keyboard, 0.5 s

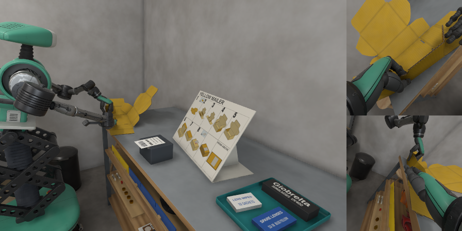R -366 453 1059, -10 93 36, -26 -37 89, 30, tips 55 104 74, 26 144 97, 4 154 102, -16 143 101, -40 123 85. L -436 407 1299, 0 100 0, -97 0 -26, 0, tips 20 -35 123, 20 -47 124, 5 -46 121, -12 -45 120, -27 -49 109. Base. Camera 1224, 1 29 96, 100 -4 0

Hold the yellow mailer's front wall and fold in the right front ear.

R> d10 r2 w6 q1 x1 ring -1 2 -3
